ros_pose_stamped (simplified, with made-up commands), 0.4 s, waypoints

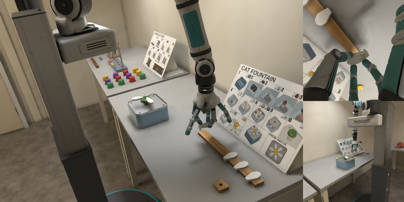R 424 -286 110, 0 0 -100, 14 99 0, 33, tips 0 -15 147, 112 -36 130, 18 26 150, -15 22 149, -86 -28 147. Base. Camera -122 -983 686, 36 82 -45, 87 -46 -14
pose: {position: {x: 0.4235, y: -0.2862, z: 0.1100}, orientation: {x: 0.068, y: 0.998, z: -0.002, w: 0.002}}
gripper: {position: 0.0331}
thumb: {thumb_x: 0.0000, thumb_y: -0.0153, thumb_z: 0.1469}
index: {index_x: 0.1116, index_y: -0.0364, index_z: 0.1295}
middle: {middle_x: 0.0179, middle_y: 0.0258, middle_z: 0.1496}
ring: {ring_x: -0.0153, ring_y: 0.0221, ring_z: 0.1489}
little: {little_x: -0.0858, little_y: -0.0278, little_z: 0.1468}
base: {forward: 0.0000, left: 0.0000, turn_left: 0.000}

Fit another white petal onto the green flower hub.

pose: {position: {x: 0.3952, y: -0.1382, z: 0.1560}, orientation: {x: 0.125, y: 0.992, z: 0.001, w: 0.003}}
gripper: {position: 0.0184}
thumb: {thumb_x: 0.0000, thumb_y: -0.0116, thumb_z: 0.1451}
index: {index_x: 0.1115, index_y: -0.0365, index_z: 0.1296}
middle: {middle_x: 0.0176, middle_y: 0.0241, middle_z: 0.1486}
ring: {ring_x: -0.0138, ring_y: 0.0185, ring_z: 0.1476}
little: {little_x: -0.0857, little_y: -0.0277, little_z: 0.1469}
base: {forward: 0.0000, left: 0.0001, turn_left: 0.000}
